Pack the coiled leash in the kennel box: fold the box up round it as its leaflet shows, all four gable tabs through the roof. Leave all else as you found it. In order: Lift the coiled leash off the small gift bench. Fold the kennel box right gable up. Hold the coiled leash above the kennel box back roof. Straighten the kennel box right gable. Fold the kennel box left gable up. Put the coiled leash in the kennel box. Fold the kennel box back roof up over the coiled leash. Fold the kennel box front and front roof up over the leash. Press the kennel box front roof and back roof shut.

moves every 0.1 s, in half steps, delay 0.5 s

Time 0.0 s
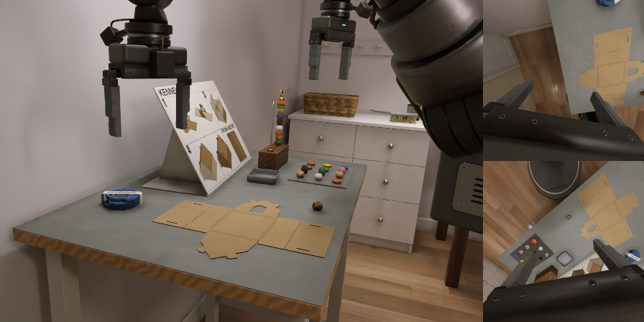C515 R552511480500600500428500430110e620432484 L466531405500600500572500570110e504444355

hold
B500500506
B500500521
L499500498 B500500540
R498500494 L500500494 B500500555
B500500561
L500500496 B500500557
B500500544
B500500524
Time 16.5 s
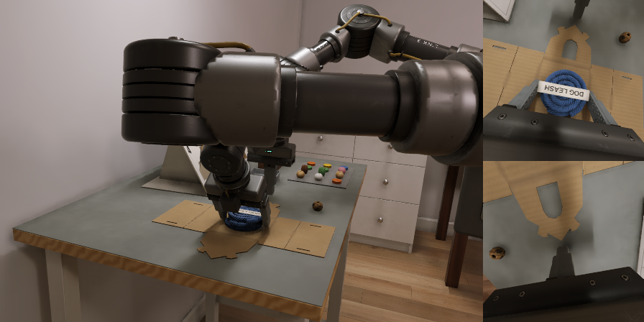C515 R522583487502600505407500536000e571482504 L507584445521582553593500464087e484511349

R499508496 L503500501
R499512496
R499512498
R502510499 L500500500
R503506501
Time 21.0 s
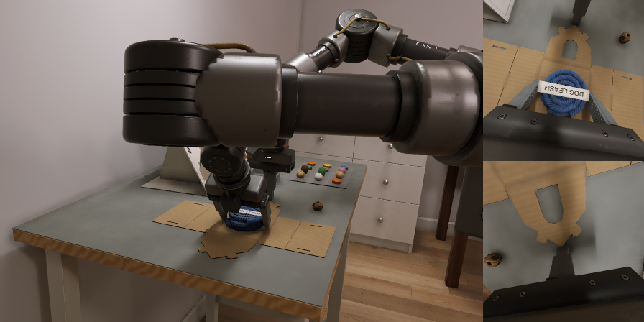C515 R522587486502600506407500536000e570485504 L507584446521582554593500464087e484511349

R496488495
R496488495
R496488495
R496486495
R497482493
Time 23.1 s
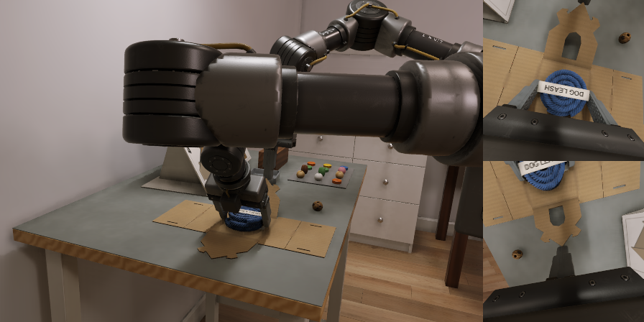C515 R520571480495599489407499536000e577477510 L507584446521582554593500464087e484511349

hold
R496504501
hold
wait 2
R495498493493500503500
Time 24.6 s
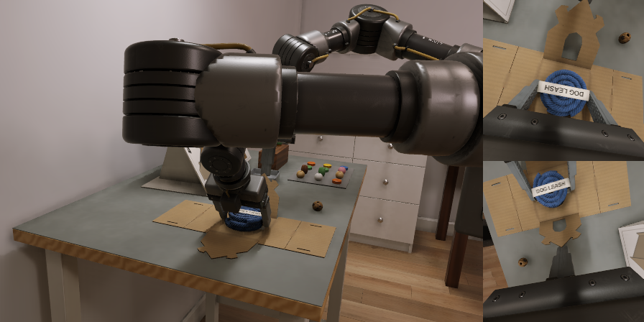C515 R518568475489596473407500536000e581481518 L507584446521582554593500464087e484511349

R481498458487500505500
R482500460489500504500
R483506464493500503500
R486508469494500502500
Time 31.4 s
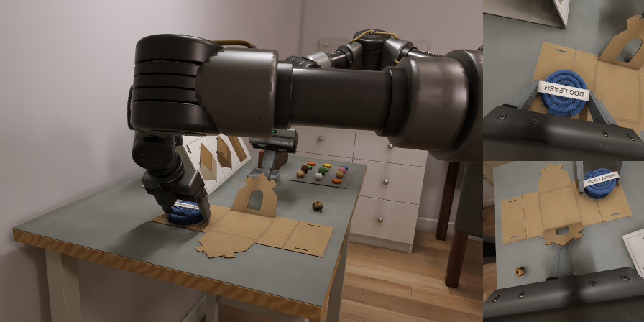C515 R518571476480584450407500536000e590493531 L475584451521582554593500463087e484509357

R479482448
R476490445
R476498445502500499500
R476506445509500496500
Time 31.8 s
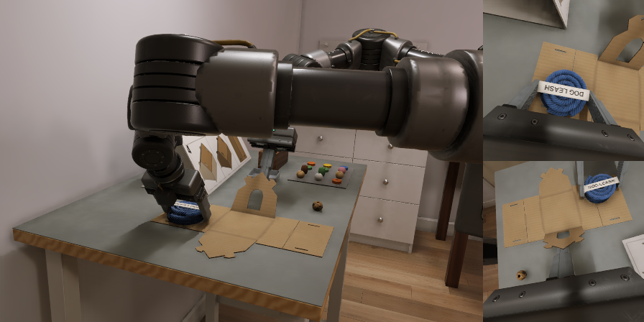C515 R517569472480584450407500536000e588492529 L475584451521582554593500463087e484510357

R479512448517500493500
R481518452522500491500
R481524458524500490500
R483526464525500492500
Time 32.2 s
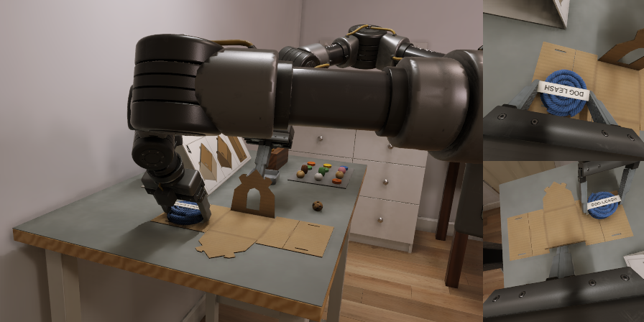C515 R513565462480584450407500536000e583490524 L475584451521582554593500463087e484510357

R486528469523500493500
R490526476519500493500
R491522482513500495500
R494516490509500496500
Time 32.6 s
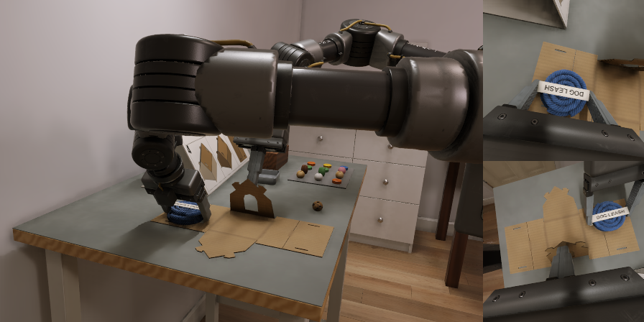C515 R509567452484589458407500536000e574488512 L475584451521582554593500463087e484509357

R495510493506500498500
R497506499
hold
hold
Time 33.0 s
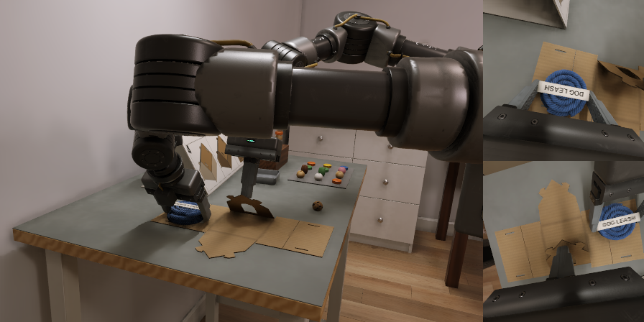C515 R506572446489595472407500536000e566486496 L475584451521582554593500463087e484509357

hold
R501494504496500501500
R504486509491500504500
R508478520485500506500
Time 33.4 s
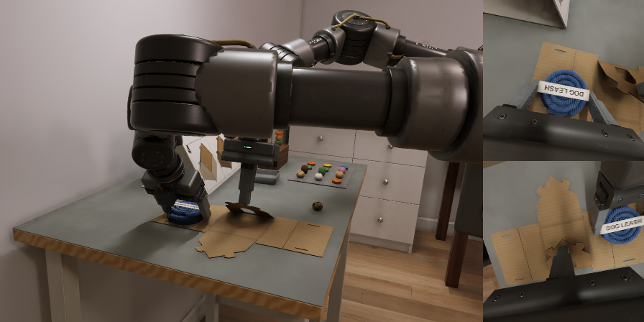C515 R505575444491597476407500536000e564487491 L475584451521582554593500463087e484509357

R511474528480500508500
R512472536476500510500
R513474544474500510500
R515480550473500508500
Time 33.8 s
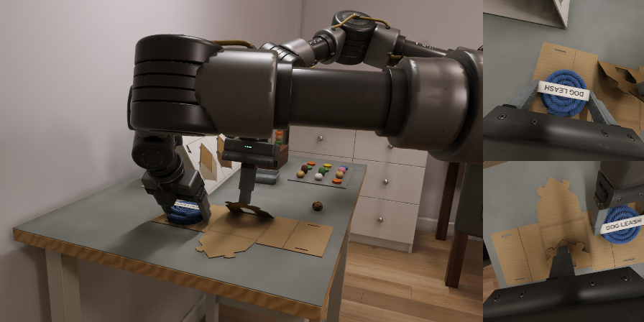C515 R506573445490596474407500536000e565486494 L475584451521582554593500463087e484509358

R519486553475500508500
R518490551483500505500
R517496549
R515502544
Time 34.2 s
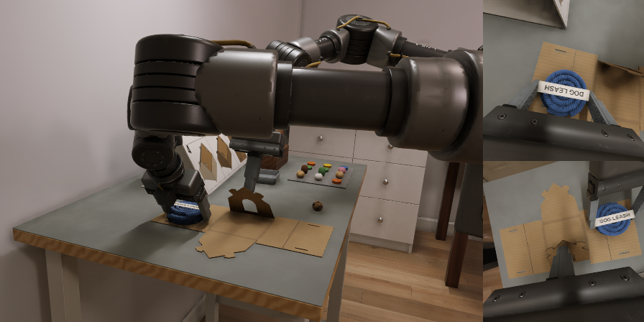C515 R508569450484591462407499536000e570487506 L475584451521582554593500463087e484509357

R515508539
R513510533e520494518
R510510526e513496512
R504506516
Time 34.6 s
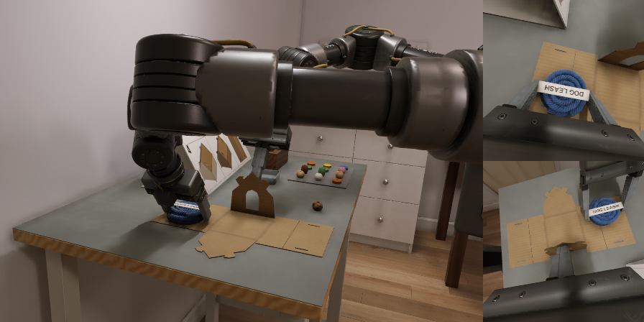C515 R512566460480584450407500536000e581491521 L475584451521582554593500463087e484510357

hold
hold
hold
hold
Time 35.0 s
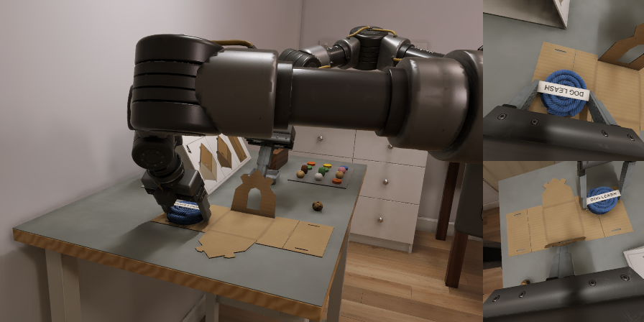C515 R515567468480584449407500536000e586490527 L475584451521582554593500463087e484510357

R498500501
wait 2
R490496487
R481494473
R474492456
R475496448502500499500
R477502440509500496500
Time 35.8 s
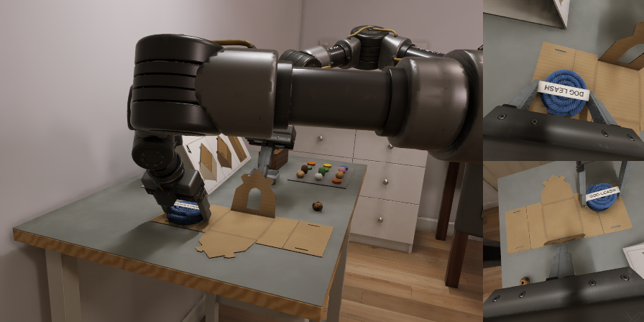C515 R515567469480584450407500536000e586490527 L475584451521582554593500463087e484509357

R476510439519500493500
R475520441527500492500
R474528446532500489500
R479536452533500487500
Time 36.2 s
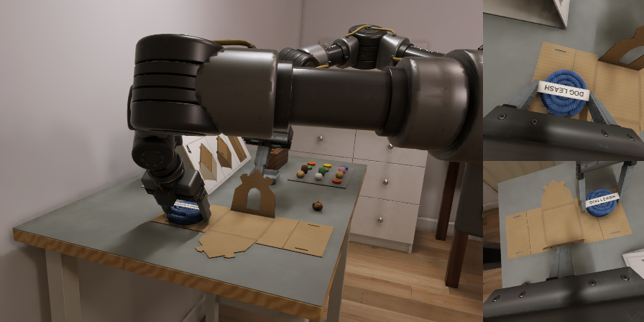C515 R513566464480584450407500536000e583490524 L475584451521582554593500463087e484509357

R484540459532500488500
R488542468529500491500
R489542478527500492500
R492538486522500491500
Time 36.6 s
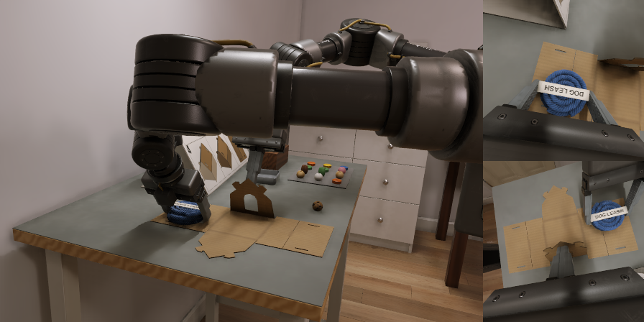C515 R508568453484590459407500536000e573487511 L475584451521582554593500463087e484509357

R496532489517500493500
R497524493513500495500
R499518496509500496500
R499514498506500498500
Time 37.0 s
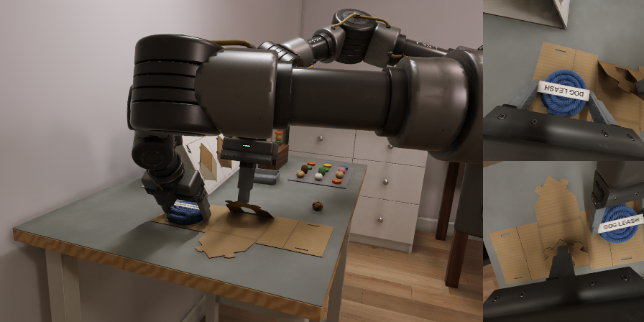C515 R505575444492597478407500536000e563486489 L475584451521582554593500463087e484509358

hold
R498506501502500499500
hold
hold
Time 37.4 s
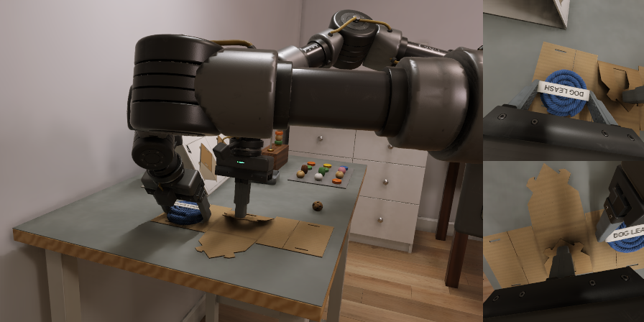C515 R504582442497600492407500536000e559489474 L475584451521582554593500463087e484509357

hold
R500492500496500501500
R499482503491500504500
R501472508485500506500
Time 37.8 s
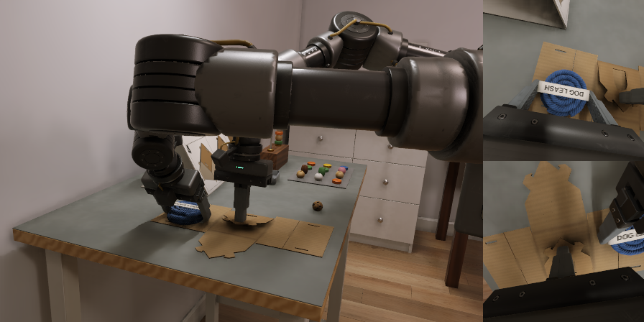C515 R504583442498600494407500536000e558490473 L475584451521582554593500463087e484509357

R503466514481500507500
R505462519478500509500
R508460525474500510500
R511462532471500509500
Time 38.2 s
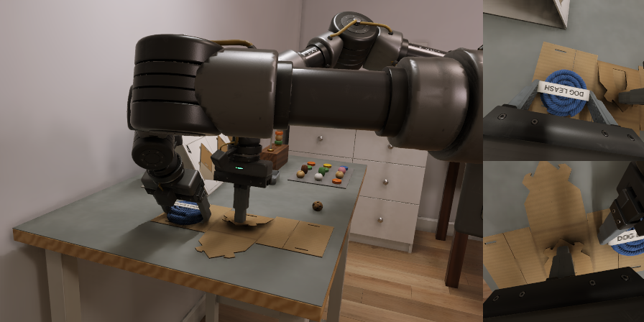C515 R504582441497600493407500536000e559489475 L475584451521582554593500463087e484509357

R515464537469500510500
R517468543469500510500
R518474547470500512500
R515482548474500510500
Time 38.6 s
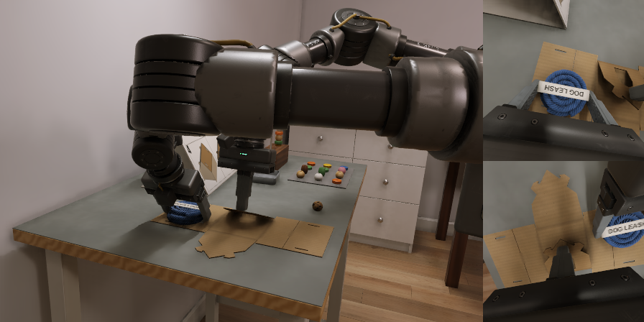C515 R504576443492598482407499536000e562486485 L475584451521582554593500463087e484509357

R514488546477500507500
R512492541486500503500
R512498536
R511502532
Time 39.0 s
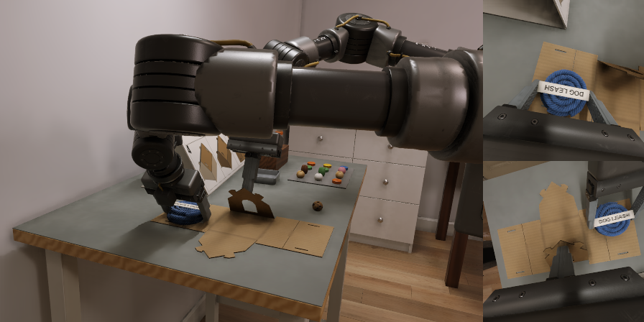C515 R508568452484591461407499536000e573487511 L475584451521582554593500463087e484509357

R509504529
R505504519
hold
hold
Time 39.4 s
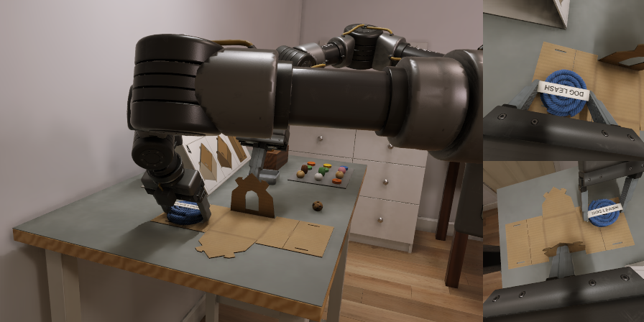C515 R511566459480584450407500536000e580490521 L475584451521582554593500463087e484509357

hold
hold
hold
R498500501498500501500
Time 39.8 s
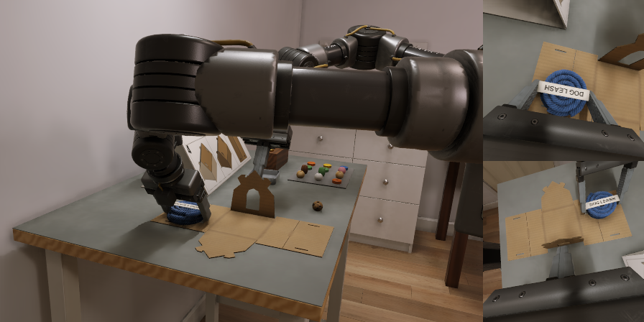C515 R513566465480584450407500536000e583490524 L475584451521582554593500463087e484509357

hold
L499510498
hold
hold
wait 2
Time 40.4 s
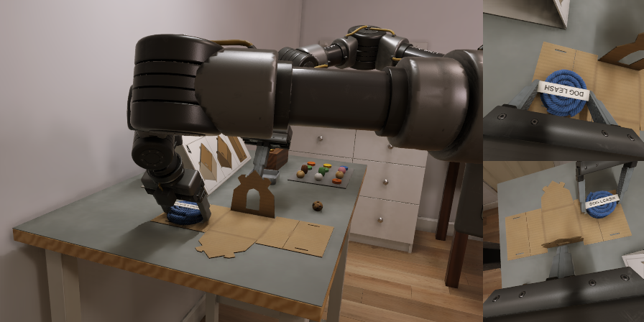C515 R513566465480584450407500536000e583490524 L475584451521582554593500463087e484509357

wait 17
R495500487
R488498470502500499500
R482502453506500498500
R478506444511500496500
R476518439522500491500
R476526439530500488500
R478536444535500486500
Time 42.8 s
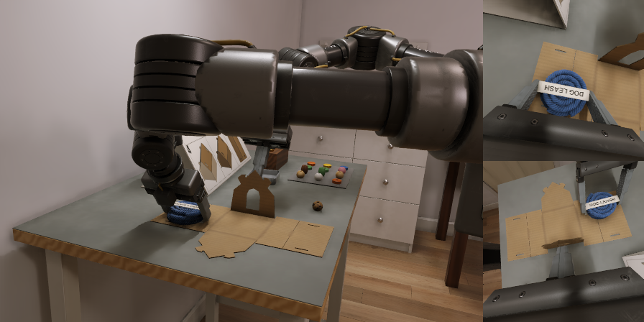C515 R512566462480584450407500536000e582491523 L475584451521582554593500463087e484510357

R481542452535500486500
R485546463533500487500
R488548470531500490500
R491544482525500492500
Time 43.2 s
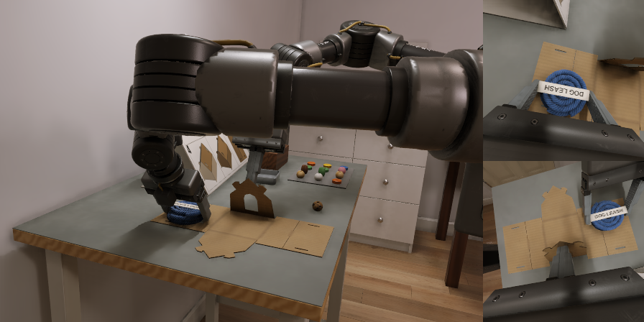C515 R508568453484589458407500536000e575489514 L475584451521582554593500463087e484510357

R496540489521500494500
R496530495517500493500
R497522497513500495500
R497514497
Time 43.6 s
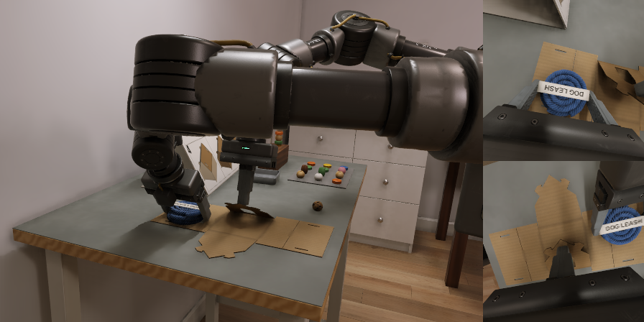C515 R505576444493598480407501536000e563487490 L475584451521582554593500463087e484510357

R498510501
R498510501502500499500
hold
hold
